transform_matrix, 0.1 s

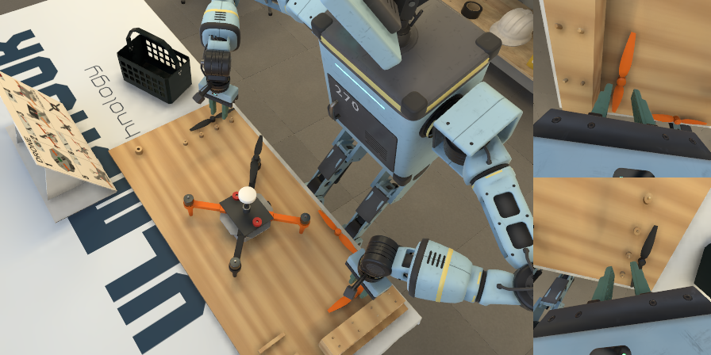R 314 -360 860, 0 0 -100, 48 -88 0, 29. L 317 316 822, -1 0 -100, -5 -100 0, 34. Base. Camera 815 453 1946, -37 -41 -83, -81 59 7
right matrix: 0.879 0.477 0.000 0.314 0.477 -0.879 0.000 -0.360 -0.001 0.000 -1.000 0.860; gripper: 0.029
left matrix: 0.998 -0.055 -0.012 0.317 -0.055 -0.998 -0.002 0.316 -0.012 0.002 -1.000 0.822; gripper: 0.034
base: 0.000 0.000 0.000

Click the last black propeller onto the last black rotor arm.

right matrix: 0.989 0.148 0.008 0.312 0.148 -0.989 -0.001 -0.400 0.008 0.003 -1.000 0.848
left matrix: 0.998 -0.055 -0.013 0.317 -0.055 -0.998 -0.001 0.316 -0.012 0.002 -1.000 0.822
